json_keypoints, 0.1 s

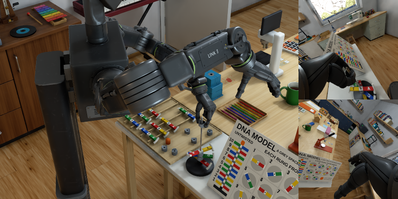R 461 -274 607, 0 0 -100, 100 0 0, 81, tips 13 -10 103, 18 89 104, 3 89 105, -11 90 102, -24 88 86. L 422 68 238, -24 -20 -95, -61 79 -1, 12, tips 13 -22 104, 13 -55 105, 5 -38 53, -9 -36 47, -18 -35 43. Base. Camera 28 -1148 1266, 12 80 -58, 98 -18 -4
{"right": {"points": [461.2, -274.4, 727.5, 410.7, -274.3, 607.6, 511.3, -274.2, 607.4], "thumb": [12.6, -10.3, 103.3], "index": [17.7, 89.0, 104.3], "middle": [3.3, 89.5, 105.3], "ring": [-10.5, 89.9, 102.2], "little": [-23.7, 87.8, 85.8]}, "left": {"points": [451.0, 92.0, 352.2, 412.1, 80.5, 238.2, 431.4, 55.6, 238.5], "thumb": [12.7, -22.4, 104.5], "index": [13.1, -55.2, 105.4], "middle": [5.3, -37.9, 52.8], "ring": [-8.6, -35.6, 47.2], "little": [-18.2, -34.7, 42.6]}, "base": [0.0, 0.0, 0.000]}

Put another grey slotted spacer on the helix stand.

{"right": {"points": [461.5, -274.4, 727.3, 411.0, -274.4, 607.4, 511.6, -274.3, 607.2]}, "left": {"points": [451.2, 92.4, 291.8, 416.2, 76.5, 177.7, 428.5, 60.8, 177.8], "thumb": [14.7, -34.4, 101.5], "index": [14.5, -44.5, 102.6], "ring": [-8.7, -35.9, 47.2], "little": [-17.7, -34.2, 42.9]}, "base": [0.0, -0.1, 0.000]}
